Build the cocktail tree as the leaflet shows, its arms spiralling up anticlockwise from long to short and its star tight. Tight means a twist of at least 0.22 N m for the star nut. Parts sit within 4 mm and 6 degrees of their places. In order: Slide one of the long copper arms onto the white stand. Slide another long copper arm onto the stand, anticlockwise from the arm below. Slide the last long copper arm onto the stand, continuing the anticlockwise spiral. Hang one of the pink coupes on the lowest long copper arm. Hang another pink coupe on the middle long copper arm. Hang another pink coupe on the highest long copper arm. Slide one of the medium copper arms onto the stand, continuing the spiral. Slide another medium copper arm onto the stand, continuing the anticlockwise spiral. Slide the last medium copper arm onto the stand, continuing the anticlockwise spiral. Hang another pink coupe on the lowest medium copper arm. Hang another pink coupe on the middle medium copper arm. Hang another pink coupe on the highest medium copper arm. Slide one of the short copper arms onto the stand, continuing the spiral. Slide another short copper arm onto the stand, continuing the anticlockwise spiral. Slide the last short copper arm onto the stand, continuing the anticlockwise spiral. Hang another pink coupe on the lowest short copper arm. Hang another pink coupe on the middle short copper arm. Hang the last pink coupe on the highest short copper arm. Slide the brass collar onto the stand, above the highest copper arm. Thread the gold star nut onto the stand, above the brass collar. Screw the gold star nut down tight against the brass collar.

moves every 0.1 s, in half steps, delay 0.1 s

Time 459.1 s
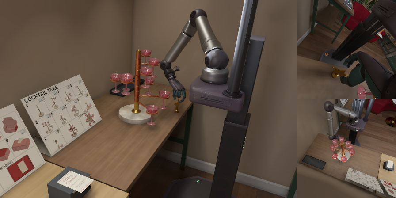C524 R561673636500600499575499434035t515522624i524571626m507572625r490540566l479539559e578545645

R500532498t500501500i500499500m500499500
R500524498t500498501r500500501l500500501
R500516498
R500508498i500501500
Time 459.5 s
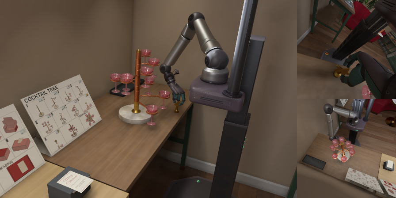C524 R560678636500600499575499434033t515523624i524570625m507571625r490540566l479539560e576549647

hold
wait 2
R502500500t500505500i500495500m500495500
R503500503t500506500
Ri500495500m500495500
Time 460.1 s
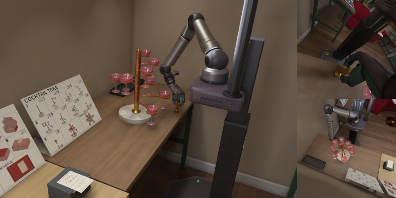C524 R560679636500600499575499434032t515524625i524570625m507571625r490540566l479539560e576549647

Rt500505500i500495500m500495500
Rt500501500i500499500m499500500
Rt501508498i499496499m499497499r500500499l500500499
Rt500501500i500499500m500499500l500499500
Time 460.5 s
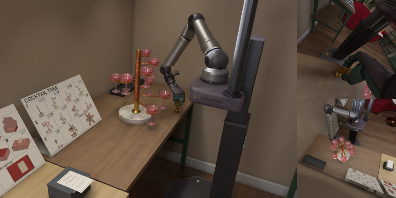C524 R561679636500600499575499434020t515530625i524564625m506565625r490540566l479539560e576549647

Rt500507498i500496499m500496499l500500499
Rt501511496i499494498m500494498r500500497l500500497
Rt500502500i500496500m500497500r500500501l500500501
Rm500498501r500500501l500500501
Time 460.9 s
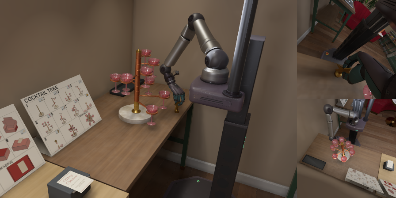C524 R561679636500600499575499434005t516539622i523559624m506560624r490540564l479539558e576549647

Rt499491503m500498502
Ri500497501m500497501
Ri500496500m500495500
Ri500495500m500495500
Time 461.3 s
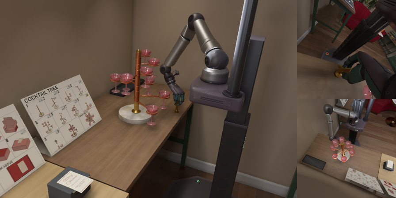C524 R561679636500600499575499434011t515532624i524558625m506558625r490540566l479539559e576549647

Ri500494500m500495500
Rt500504499i500498499m500499499
Rt501514496i499496497m500496497r500500499l500500499
Rt502525491i498492495m499492494r500500497l501500497
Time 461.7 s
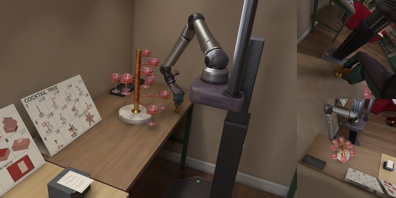C524 R561679636500600499575499434005t515533624i524552625m506553625r490540566l478539559e576549647

Rt504530487i497488494m499488493
Rt503526488i497487494m499487493r500500497
Rt503526488i496486494r500500497l501500498
Rm499486493l500500498
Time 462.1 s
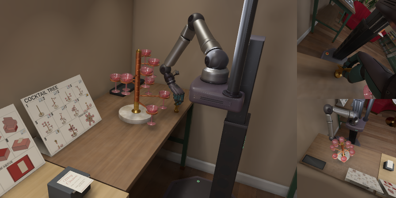C524 R561679636500600499575499434000t515539623i524552624m506552624r490540563l479539557e576549647

Rr500500497l500500498
Ri500484493m499488493r500501497l500500498
hold
Rr500501497l500501498
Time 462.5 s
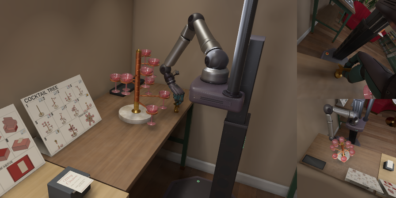C524 R561679636500600499575499434000t517538623i525551624m508551624r490541559l479539554e576549647

Rt501528486i493490495
hold
Rt503528487m496487492r500501499l500501499
hold
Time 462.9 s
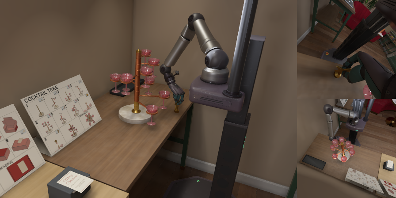C524 R561679636500600499575499434000t515538623i524551624m509552624r490541557l479540552e576549647

Rt503527487i497487493l500501499
Rr499501499
hold
R500496498
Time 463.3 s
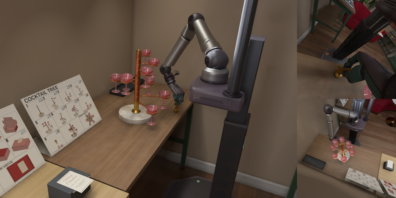C524 R561679636500600499575499434000t515538623i521552624m507551624r490542556l478541551e576549647

R500492498500502502500
R500484500
R500476500500504500500
R500466500500504500500
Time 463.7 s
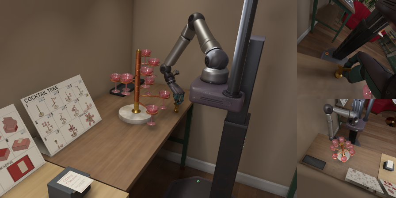C524 R560677636500600499574500433000t515538623i521552624m507551624r490542556l478541551e577548647

R500454502500506500500
R501442504500508500500
R503432505500510500500
R502424507500512500500
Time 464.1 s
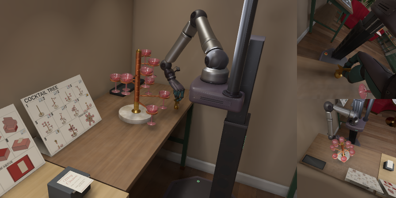C524 R560671637500600499572499431000t515538623i521552624m507551624r490542556l478541551e579543645

R502416509500514500500
R498408510500518500500
R493402511500520500500
R489398512500524500500
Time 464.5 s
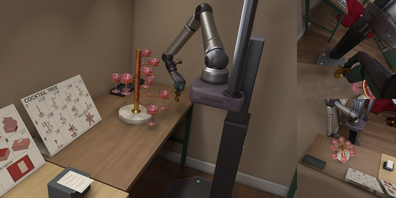C524 R560655639500600499565500424000t515538623i521552624m507551624r490542556l478541551e586531637

R484396513500528500500
R482398514500532500500t502526487m498487492r500501500
R480400515500534500500
R479402517500538500500
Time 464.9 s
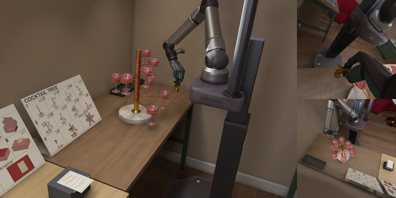C524 R557638641500600499552500414000t515539623i520552624m505551624r490543556l478541551e591522630

R477400519500540500500t502526488i499485493m501489494
R472400520500542500500
R469400517500542500500i500484493
R467402514500542500500i502484492m498487492
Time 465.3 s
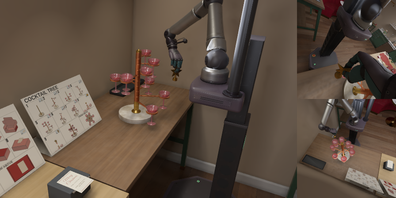C524 R554623644500600500533500406000t514538623i517551624m507551624r490543556l478541551e593518624

R465404509500540500500
R463404507500538500500t502527487i501486493
R462404505500536500500i499489495m499488493
R459404500500534500500i499491496
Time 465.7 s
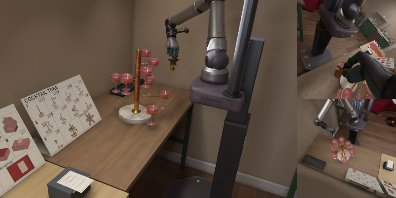C524 R546605647500600500507500400000t514538623i523550624m506551624r490543556l478541551e594512617

R456406495500532500500
R452410488500530500500t503527487i498490495m503491495
R449414483500528502500
R446416478500524502500
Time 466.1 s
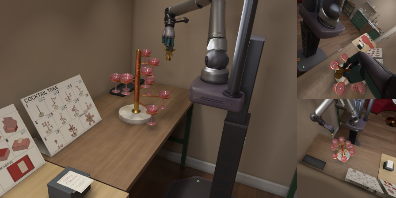C524 R539589646500600500488500401000t514538623i523551624m504551624r490543556l478541551e593509611

R444418475500522500500i498489495m499486492
R440420470500520500500
R437426465500518500500
R432432460500516500500
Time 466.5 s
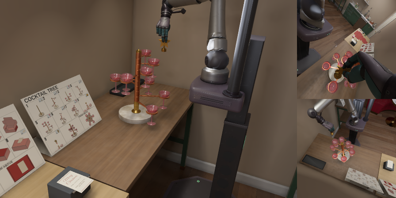C524 R528576642500600500475500403000t514539623i524551624m506552624r490543556l478541551e590507607

R431438453500514502500t503526488i497490496
R429448447500512502500
R426460442500510502500
R427476438
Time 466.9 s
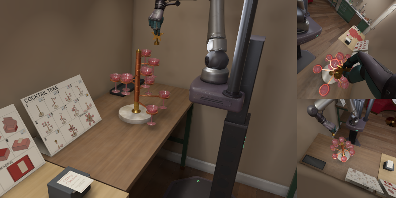C524 R516566634500600500467500405000t514539623i524551625m506552624r490543556l478541551e587507605

R430490435500504500500
R436500436
R441504441
R449508450
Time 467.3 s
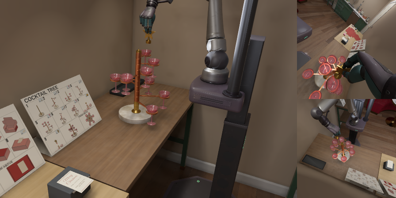C524 R505564625500600500465500406000t514539623i524551625m506552624r490543556l478541551e584507604

R457510458
R466510464
R474510471t504526488i496489495
R481510477
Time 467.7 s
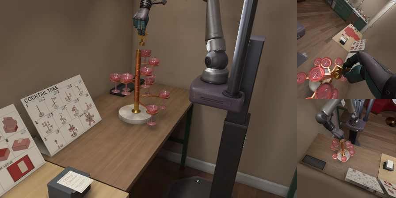C524 R497566617500600499465500406000t514539623i524551625m506552624r490543556l478541551e580507604

R487508484
R494504490
R497502495i497487494
hold
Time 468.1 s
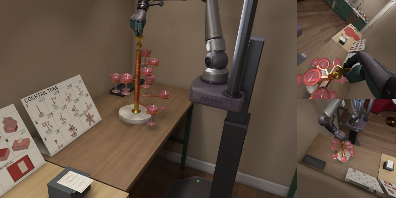C524 R494568614500600499465500406000t514539623i523552625m506552624r490543556l478541551e579508605

R502498499
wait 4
R504498501
hold
hold
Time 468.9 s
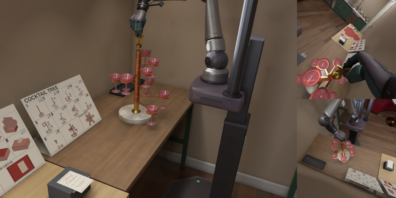C524 R494568614500600499465499406000t514539623i523552625m506552624r490543556l478541551e579508605

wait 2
R502498500498500501500
R500500500494500500500
R500500502492500500500
R501502502492500500500
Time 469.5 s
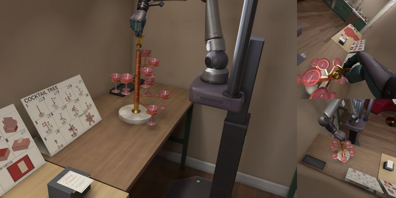C524 R494568614500600498465498406000t514539623i523552625m506552624r490543556l478541551e579508605

R501502504492500500500
R503504503492500500500
R503506503492500500500
R504506501
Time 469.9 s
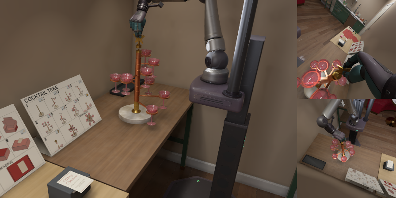C524 R493569615500600493465493407000t514539623i523552625m506552624r490543556l478541551e578509608

R502504499498500501500
hold
hold
Rt505525488
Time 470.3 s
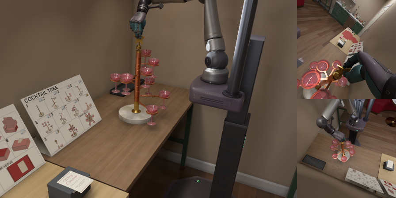C524 R493570615500600491465491407000t514539623i523552625m506552624r490543556l478541551e578510608

hold
hold
hold
R502500499
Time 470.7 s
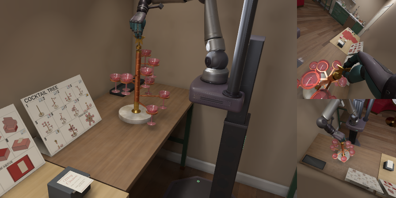C524 R493570615499600491465491407000t515538623i523552625m506551624r490543556l478541551e578510608

R502502500
R504504501
R502504500
R502502499
R502504499
